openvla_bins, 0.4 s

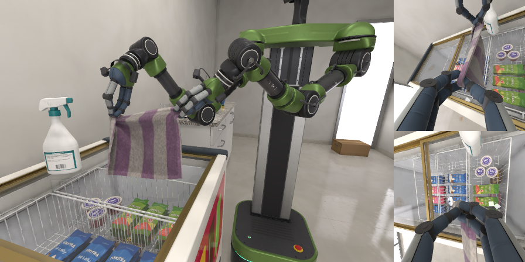R -255 -60 563, -27 96 2, 21 4 98, 0, tips 0 -6 144, 12 8 146, -12 1 146. L -44 -55 520, -78 58 -24, 0 37 93, 0, tips 0 7 146, 12 -6 148, -12 -2 146. Camera 1163, 1 -97 -25

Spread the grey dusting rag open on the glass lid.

143 148 176 129 128 126 0 128 128 128 128 128 128 128 128 128 142 144 175 144 131 122 0 128 128 128 128 128 128 128 128 128
